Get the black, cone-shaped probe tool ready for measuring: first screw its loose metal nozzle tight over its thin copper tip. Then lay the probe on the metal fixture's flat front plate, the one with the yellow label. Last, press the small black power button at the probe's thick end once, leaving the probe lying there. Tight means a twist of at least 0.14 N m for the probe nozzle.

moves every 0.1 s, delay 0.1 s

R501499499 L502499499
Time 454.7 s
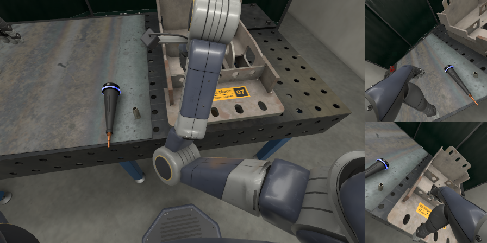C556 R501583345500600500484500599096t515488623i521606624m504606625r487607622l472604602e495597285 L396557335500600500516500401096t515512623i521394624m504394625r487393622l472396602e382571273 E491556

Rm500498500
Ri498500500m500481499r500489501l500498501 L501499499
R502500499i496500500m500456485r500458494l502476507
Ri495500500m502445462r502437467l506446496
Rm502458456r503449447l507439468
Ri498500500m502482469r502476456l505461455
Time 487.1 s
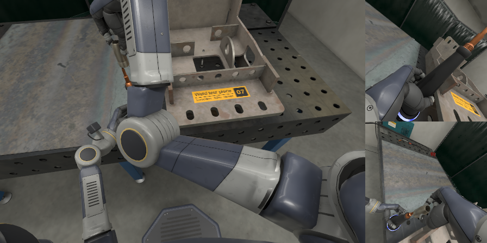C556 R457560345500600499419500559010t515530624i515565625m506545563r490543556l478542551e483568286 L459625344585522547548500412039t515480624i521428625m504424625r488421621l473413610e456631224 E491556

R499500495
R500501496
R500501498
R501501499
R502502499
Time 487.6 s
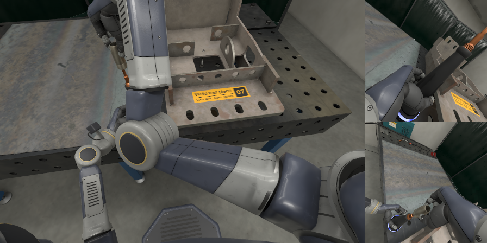C556 R456561344500600500419500559010t515530624i515565625m506545563r490543556l478542551e483569285 L459625344585522547548500412039t515480624i521428625m504424625r488421621l473413610e456631224 E491556

R502503499
R501503498
R501503498
R501504498
R502504498
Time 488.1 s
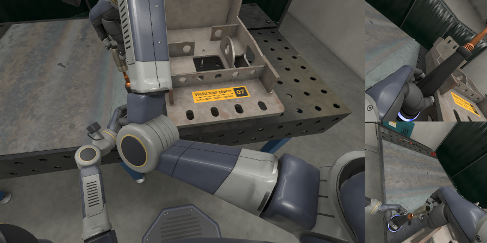C556 R456563344500600500419500559010t515530624i515565625m506545563r490543556l478542551e483571284 L459625344585522547548500412039t515480624i521428625m504424625r488421621l473413610e456631224 E491556

R502503498
R502503499
R502503499
R502503499
hold
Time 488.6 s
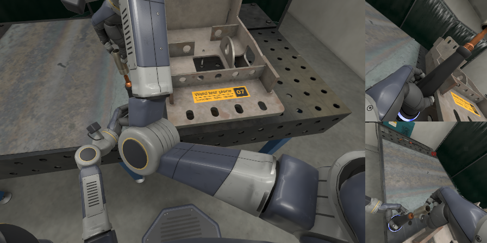C556 R456565344500600500419500559010t515530624i515565625m506545563r490543556l478542551e483573284 L459625344585522547548500412039t515480624i521428625m504424625r488421621l473413610e456631224 E491556

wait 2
R501499498
R501501498
R501503498500500499500
R501504498500500498500
R501504498
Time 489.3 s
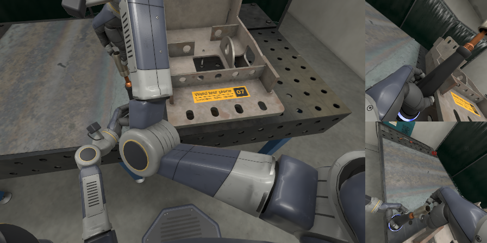C556 R456567344501600499419501559010t515530624i515565625m506545563r490543556l478542551e483574283 L459625344585522547548500412039t515480624i521428625m504424625r488421621l473413610e456631224 E491556

R500504498500500499500
R501504498
R501504498
R502504499
R502504499
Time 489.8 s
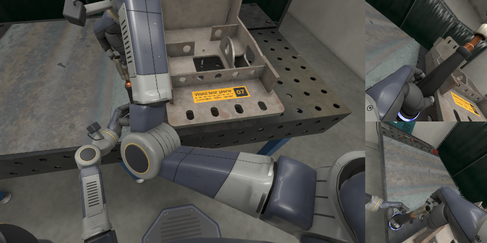C556 R456570344502600499419502559010t515530624i515565625m506545563r490543556l478542551e483576283 L459625344585522547548500412039t515480624i521428625m504424625r488421621l473413610e456631224 E491556

R502504499
R501503498
R501503498
R501504498
R501504498
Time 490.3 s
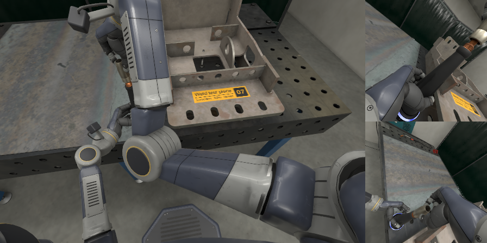C556 R456572344502600499419502559010t515530624i515565625m506545563r490543556l478542551e484578282 L459625344585522547548500412039t515480624i521428625m504424625r488421621l473413610e456631224 E491556

R502503499
R502502499
R502502498
R501502498
R501502498
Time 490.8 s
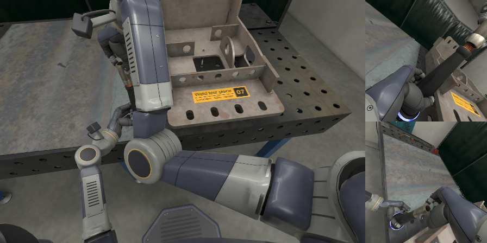C556 R456575343502600499419502559010t515530624i515565625m506545563r490543556l478542551e484580282 L459625344585522547548500412039t515480624i521428625m504424625r488421621l473413610e456631224 E491556

R501501499
R502501499
R502501499
R502501499
R501501498
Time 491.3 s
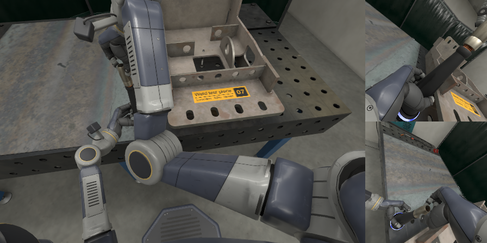C556 R456576344502600499419502559010t515530624i515565625m506545563r490543556l478542551e484581281 L459625344585522547548500412039t515480624i521428625m504424625r488421621l473413610e456631224 E491556

R501502498
hold
R501501499
R501501499
hold
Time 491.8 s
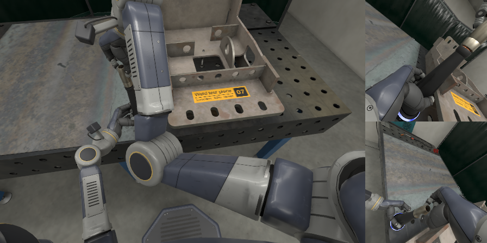C556 R456577344502600499419502559010t515530624i515565625m506545563r490543556l478542551e484582281 L459625344585522547548500412039t515480624i521428625m504424625r488421621l473413610e456631224 E491556

hold
Rt501509498i501491498
Rt500500499i500500499m500500502r500500501l500500501
Rt500495500i500505500r500499502l500499502
R502500499t497496500i504504500m500500503r500499503 Lt506459484
Rt491499500i509501500m500500503l501499502
Rt486504500i513496500r500500502l501500502
Rt486508500i512492500m500500502
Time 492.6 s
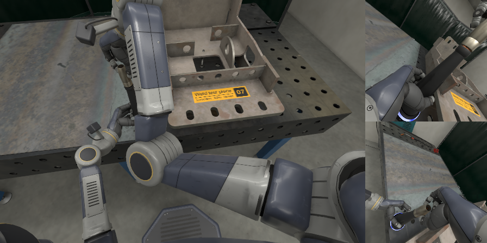C556 R456577344502600499419502559016t512525624i520569626m506545566r490542558l478541553e484582281 L459625344585522547548500412039t516480624i521428625m504424625r488421621l473413610e456631224 E491556

Rt493509500i507492500r500500501
Rt501510500i499491499r500500501l500500501
Rt508511499i495490498m500500501
Rt509509499i494490497
Rt509505500i495493498
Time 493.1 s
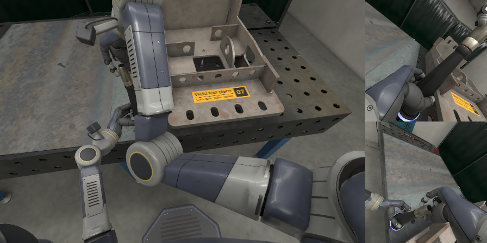C556 R456577344502600499419502559001t500536625i529559626m506545568r490543560l478541555e484582281 L459625344585522547548500412039t516480624i521428625m504424625r488421621l473413610e456631224 E491556

Rt509505500i495493498m500500501r500500501
Rt510505499i494493497
Rt511506498i494493497
Rt512506498i493493497l500500501
Rt512508497i493493497 Lt503459485r500506500
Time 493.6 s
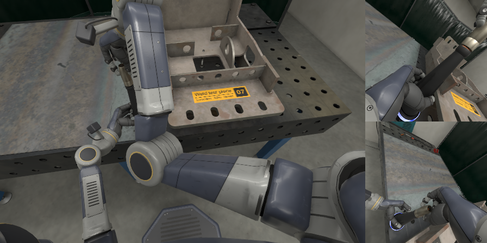C556 R456577344502600499419502559006t504533625i525562626m506545569r490543561l478541555e484582281 L459625344585522547548500412039t516480624i521428625m504424625r488421621l473413610e456631224 E491556

Rt512509497i494492497
Rt510510497i496491497
Rt508511497
Rt503499500i498502500
Rt501496500i498504500
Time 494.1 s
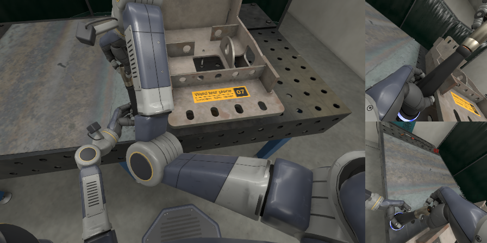C556 R456577344502600499419502559011t516529625i516565626m506545569r490543561l478541556e484582281 L459625344585522547548500412039t516480624i521428625m504424625r487421621l473413610e456631224 E491556

Rt499496500i500504500
Rt493498500i506502500
Rt486503500i512497500
Rt484507500i515493500
Rt489508499i510492499
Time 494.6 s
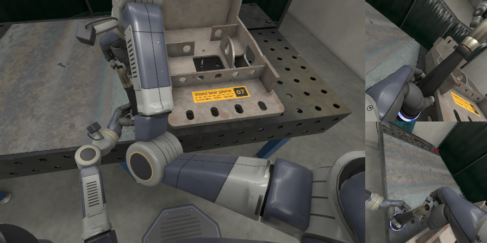C556 R456577344502600499419502559016t510526625i521569626m506545569r490543561l478541556e484582281 L459625344585522547548500412039t515480624i521428625m504424625r487421622l473413610e456631224 E491556

Rt498509499i503491499
Rt505510499i496490498
Rt508510499i494489497
Rt509506500i495492498
Ri495493498
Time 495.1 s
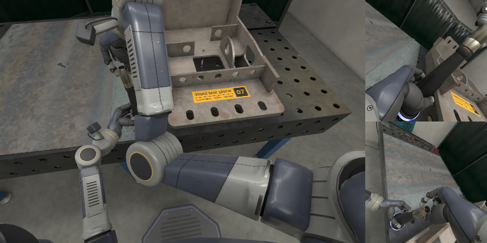C556 R456577344502600499419502559001t501536624i529559625m506545569r490543561l478541556e484582281 L459625344585522547548500413039t514480624i521429625m504424625r487421622l473413610e456631224 E491556

Rt509505499i494493497
Rt510505499i494493497
Rt511506498i493493497
Rt512507498i493493497
Rt512508497i494492497
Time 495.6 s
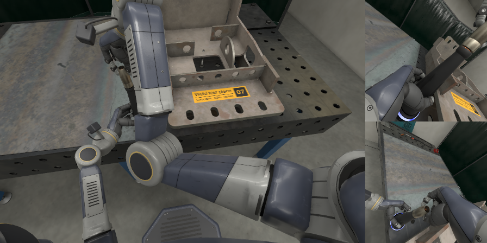C556 R456577344502600499419502559006t505532625i524562626m506545569r490543561l478541556e484582281 L459625344585522547548500412039t514480624i521429625m504424625r487421622l473413610e456631224 E491556

Rt510509497i495491497
Rt508510497
Rt503499500i498501500
Rt501496500i499505500
Rt499495500i499505500
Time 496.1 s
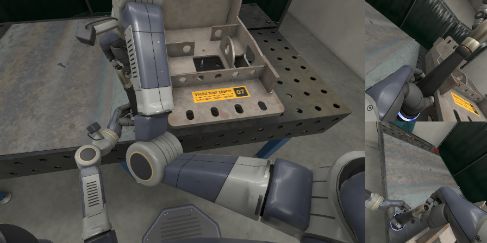C556 R456577344502600499419502559011t517529625i515565626m506545569r490543561l478541556e484582281 L459625344585522547548500412039t514480624i521429625m504424625r487421622l473413610e456631224 E491556

Rt495497500i503503500e498497498
Rt489501500i510499500
Rt485506500i515495500
Rt486508500i513493500
Rt494509499i506492499 Lt506459484m500512497r501507498
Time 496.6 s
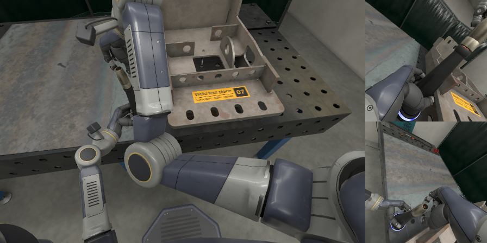C556 R456577344502600499419502559014t506527625i525567626m506545569r490543561l478541556e484581280 L459625344585522547548500412039t514480624i521429625m504424625r487421622l473413610e456630224 E491556

Rt502510499i498490498
Rt508511499i494488498
Rt509506500i494491498
hold
Rt506501499i496496498
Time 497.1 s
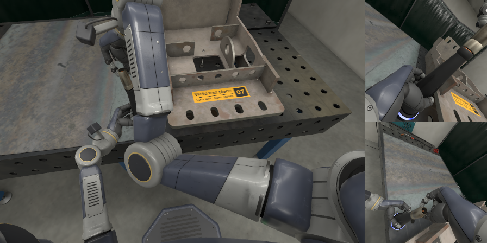C556 R456577344502600499419502559000t504540624i527556625m506545569r490543561l478541556e484581280 L460625343585522547548501413038t513480624i521429625m504424625r488420621l473413610e456630224 E491556

Rt507501499i496497498 L500498499499500500500
Rt508501499i495497498
Rt508501498i495497498 Lt509459484i499521493r500507499
Rt506500499i495499499
Rt505500499i495499500 L501499498
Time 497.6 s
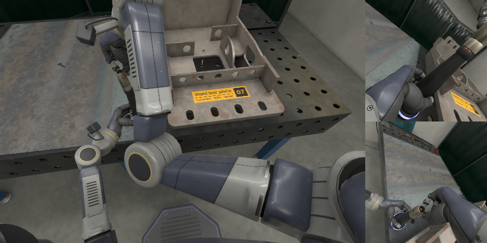C556 R456577344502600499419502559000t512540623i521556624m506545569r490543561l478541556e484581280 L459625344585522547548500413038t513480624i521430625m504424625r488420621l473413610e456631224 E491556

Rt505500500
Rt501490502i497509502
Rt500487502i498511502
Rt499487501i498512501
Rt497492500i501507500
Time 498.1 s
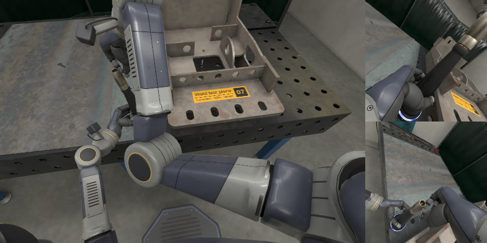C556 R456577344502600499419502559006t517533624i515563625m506545569r490543561l478541556e484581280 L459625343585522547549500413038t516480624i520429625m504424625r487421621l473413610e456630224 E491556

Rt491497500i507502500
Rt485503500i513497500
Rt484507500i514492500
Rt490509500i509491499 L501498499
R501500498t499509500i501490499 Lt505458483i500524493m501516496r501507499
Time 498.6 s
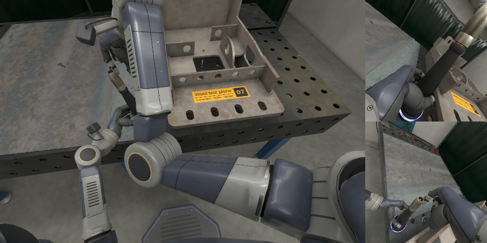C556 R456577344502600499419502559012t502528624i527567626m506545569r490543561l478541556e484581280 L459625343585522547548500412035t516478624i520430624m504425625r487421621l473413610e456630224 E491556

Rt507511500i496490498 Lt499483494i500516495m500510498r500504500
Rt509510499i494490498 Lr500504500
Rt508505500i496495499 Lt499482493i499514495m500504500r500504500
Rt505501500 Lt500478490m500504499
Rt504498500i498502500 Lt500477490i500512496r500504500
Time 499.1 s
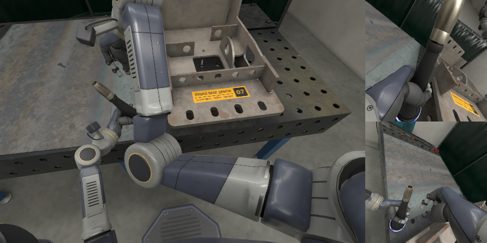C556 R456578344502600499419502559000t507543624i525552624m506545569r490543561l478541556e484582280 L459625344585522547548499413000t519459620i520447620m504441622r488429620l473413610e455631225 E491556

Rt504498499i497502499
Rt505498498i496502499
Rt505499499i495502500 Lt499476489m500503499r500505499
Rt505499499i495501500
Rt504500499
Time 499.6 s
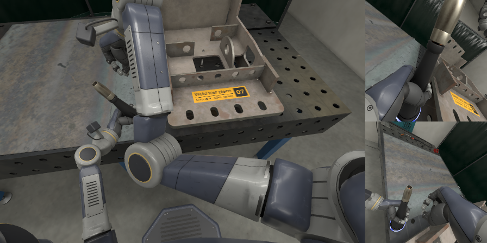C556 R456578344502600499419502559000t514540623i520554623m506545569r490543561l478541556e484582281 L459625344585522547548499412000t518460620i521448621m504443621r488430621l473413610e455631225 E491556

Rt503500499i498500500
Rt500488502i498511503 Lt498476489i499510496m501503498
Rt499485503i498514503
Rt498487502
Rt493494501i504506500 Lt498476490r501506498
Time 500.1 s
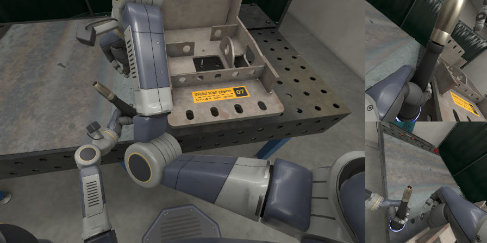C556 R456578344502600499419502559007t517531624i516563625m506545569r490543561l478541556e484582281 L459625344585522547548499412000t518460620i521448621m505443621r488430621l473413610e455631225 E491556

Rt487501500i511500500
Rt484506500i515495500
Rt488508500i512492500
Rt496509500i504492499
Rt504510499i497490498 Lt498476489i499509497m500504498
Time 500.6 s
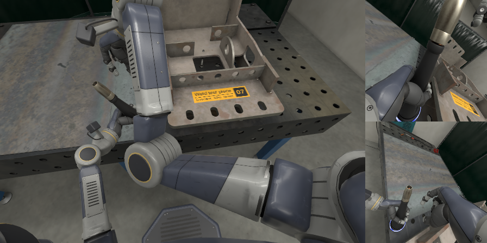C556 R456578344502600499419502559009t501530625i530564626m506545569r490543561l478541556e484582281 L459625344585522547548499413000t517461621i521448621m505444621r488430621l473413610e455631225 E491556

Rt508511499i494490498
Rt508505500
Rt506502500i497497499
Rt504499499i497500499
Rt504499499i497502499
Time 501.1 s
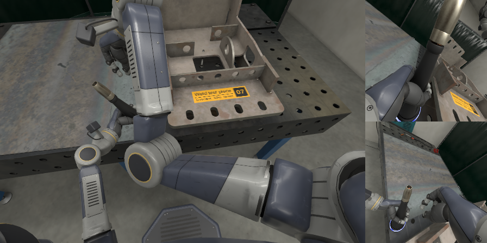C556 R456578344502600499419502559000t508542624i525552624m506545569r490543561l478541556e484582281 L459625344585522547548499413000t517460621i520447622m505444621r488430621l473413610e455631225 E491556

Rt504498499i496502500
Rt505499499i496502500
Rt505499499i496502500
Rt505500499i496501500
hold
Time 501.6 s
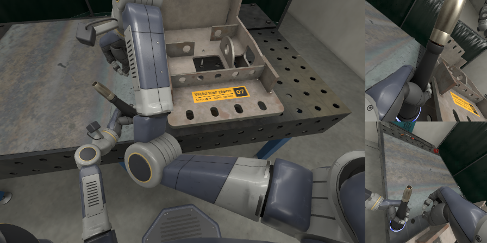C556 R456578344502600499419502559000t515540623i519554623m506545569r490543561l478541556e484582281 L459625344585522547548499413000t517460621i520447622m505444621r488430621l473413610e455631225 E491556

Rt500489502i497510503
Rt499486502i498513502 Lt498476489i500509497m500504497r500506498
Rt499486502i498513502
Rt496493500i502507500
Rt490499500i509501500
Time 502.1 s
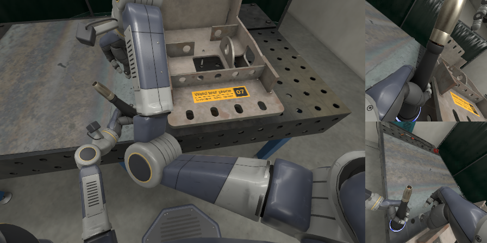C556 R456578344502600499419502559013t517528624i515567625m506545569r490543561l478541556e484582281 L459625344585522547548499412000t517460621i520447622m505444620r488430620l473413610e455631225 E491556

R501500499t484504500i514496500
Rt485507500i514493500
Rt492508500i507492500
Rt501510500i499491499
Rt507511500i494489498 Li500508497r500507497
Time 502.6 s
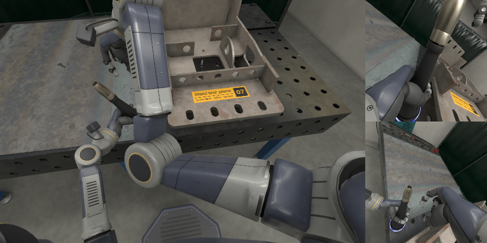C556 R456578344502600499419502559007t499531624i531563626m506545569r490543561l478541556e484582281 L459625344585522547548499412000t517460621i520447622m505444620r488430620l473413610e455631225 E491556

Rt508510499i494490497
Rt507504500i496495499
Rt505500500i498500500
Rt504498500i498502500 Li500507498m500504497r501506498
Rt504498499i497502500
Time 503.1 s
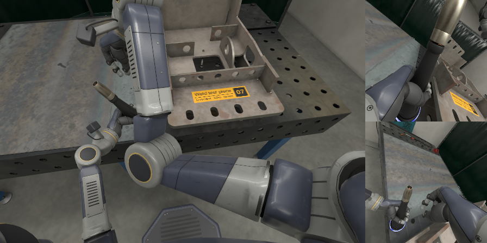C556 R456578344502600499419502559000t509542624i524552624m506545569r490543561l478541556e484582281 L460625344586522547548499412000t517460621i521447622m505445620r488430620l473413610e455631225 E491556

Rt504498498i496502499
Rt505499499i496502500
Rt505499499i496501500
Ri496501500
Rt503500499
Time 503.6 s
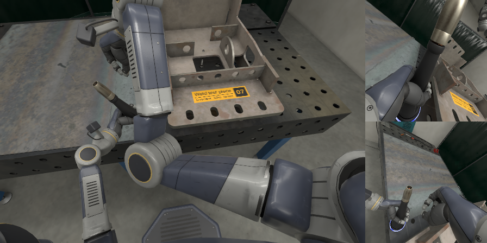C556 R456578344502600499419502559000t516540623i519555623m506545569r490543561l478541556e484582281 L460625344586522547548499412000t517460621i521446622m505444620r488430620l473413610e455631225 E491556

Rt499488502i498512502
Rt498485502i498514502
Rt496487502i500512502
Rt492494501i506505501
Rt487502500i512498500
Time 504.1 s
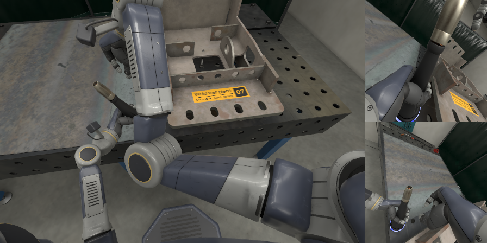C556 R456578344502600499419502559014t516527624i515568625m506545569r490543561l478541556e484582281 L460625344586522547548499412000t517460621i521446622m505444620r488430620l473413610e455631225 E491556

Rt485507500i514494500 Li499507498m500505497
Rt490508500i510492500
Rt498509500i503492500
Rt505510499i496490498 Li499509497r500506498
Rt508510499i493489497
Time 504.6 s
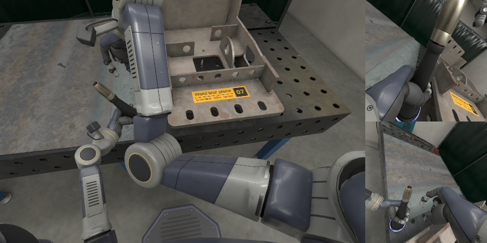C556 R456578344502600499419502559002t500535625i531560626m506545569r490543561l478541556e484582281 L460625344586522547548499412000t517460621i521446623m505444620r488430620l473413610e455631225 E491556

Rt508505500i495494498
hold
Ri500501500
hold
Rt501499499
Ri499501500
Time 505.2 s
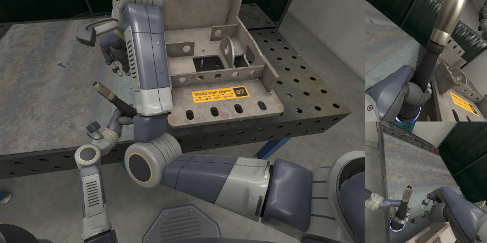C556 R456578344502600499419502559000t509541625i525553623m506545569r490543561l478541556e484582281 L460625344586522547548499412000t517460621i520446623m505445620r488430620l473413610e455631225 E491556

Rt502499499 Lt498476489m500506496
hold
hold
Rt493492501i503508502
Rt490490501i504511502
Rt491491501i505510502
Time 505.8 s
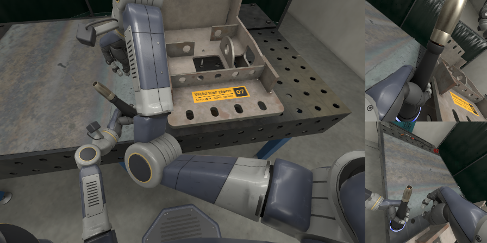C556 R456578344502600499419502559000t510539624i524555624m506545569r490543561l478541556e484582281 L460625344586522547548499412000t517460621i520446623m505445620r488430620l473413610e455631225 E491556

Rt495496500i504504501
Rt496500500i503500500
Rt497502500i503498500
Rt497503500i502497500
Rt501504500i500496500
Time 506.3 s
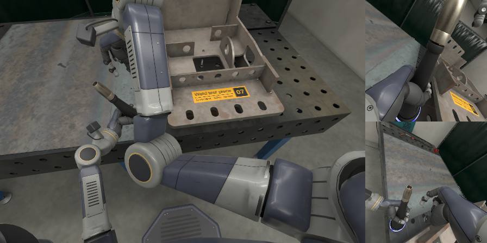C556 R456578344502600499419502559008t499531624i531563625m506545569r490543561l478541556e484582281 L460625344586522547548499412000t517460621i520446623m505445620r488430620l473413610e455631225 E491556

Rt505507500i496493499
Rt509509499i494490497
Rt509506500i494492498
Ri497496499
Rt503500500
